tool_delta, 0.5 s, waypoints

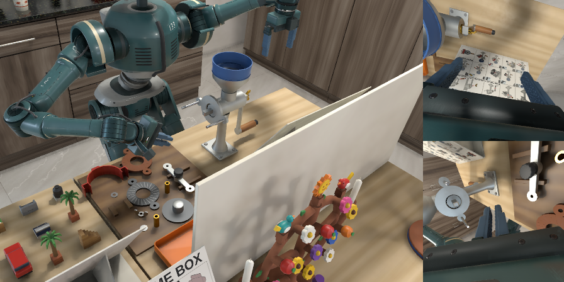R -85 744 934, 62 56 55, -41 83 -39, 8. L 258 532 1193, 0 100 0, 77 0 64, 110. Base. Camera 1682, 4 62 78, 100 -7 0

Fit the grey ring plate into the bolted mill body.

R511566473441476457562 L500500500 B500500500
